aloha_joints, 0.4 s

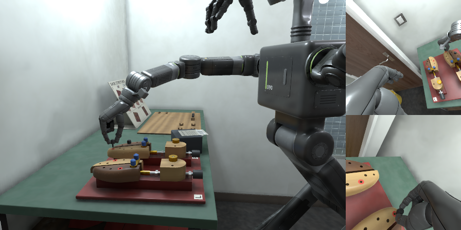R joints 92 8 -104 52 77 -46 36, 677 -12 102, 1 1 -100, 95 30 1, 3, tips 15 34 125, 16 60 126, 7 44 65, -10 42 58, -22 41 53. L joints 135 56 -81 117 98 -104 67, 358 225 445, 0 0 -100, -100 -10 0, 96, tips 15 12 123, 21 -106 124, 4 -106 125, -13 -107 122, -28 -104 102. Torso joints 298. Base. Camera 589 769 361, -15 -96 -22, -99 16 0
[2.365, 0.969, -1.410, 2.037, 1.719, -1.819, 1.165, 1.00, 0.015, 0.012, 0.123, 0.021, -0.106, 0.124, 0.004, -0.106, 0.125, -0.013, -0.107, 0.122, -0.028, -0.104, 0.102, 1.603, 0.139, -1.809, 0.905, 1.344, -0.807, 0.630, 0.03, 0.015, 0.034, 0.125, 0.016, 0.060, 0.126, 0.007, 0.044, 0.065, -0.010, 0.042, 0.058, -0.022, 0.041, 0.053, 0.298, 0.000, 0.000, 0.000]

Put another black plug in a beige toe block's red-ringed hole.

[2.365, 0.969, -1.410, 2.037, 1.718, -1.819, 1.165, 1.00, 0.015, 0.012, 0.123, 0.021, -0.106, 0.124, 0.004, -0.106, 0.125, -0.013, -0.107, 0.122, -0.028, -0.104, 0.102, 1.590, 0.141, -1.811, 0.909, 1.329, -0.790, 0.645, 0.00, 0.016, 0.043, 0.123, 0.017, 0.052, 0.124, 0.007, 0.044, 0.065, -0.011, 0.042, 0.058, -0.021, 0.041, 0.053, 0.298, 0.000, 0.000, 0.000]
